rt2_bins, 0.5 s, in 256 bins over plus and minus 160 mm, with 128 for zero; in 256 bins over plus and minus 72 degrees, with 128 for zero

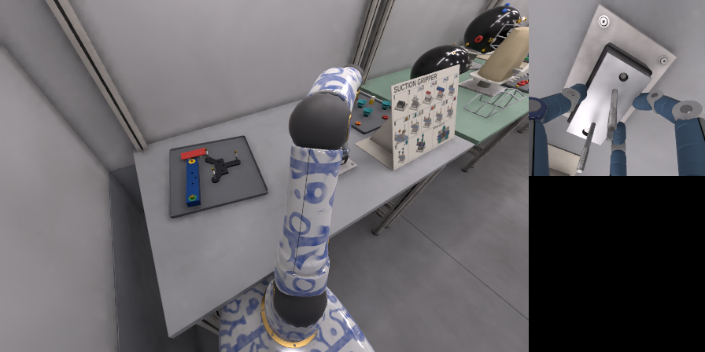R 375 -376 68, -2 -1 -100, 100 1 -2, 49, tips 0 -44 147, 22 15 144, -22 15 144. Base. Head -30 47. Camera 9 111 532, 59 -34 -73, -50 -87 0

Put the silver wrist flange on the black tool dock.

0 128 128 127 128 128 128 158 128 101 136 130 144 131 125 144 132 128 128 128 128 128
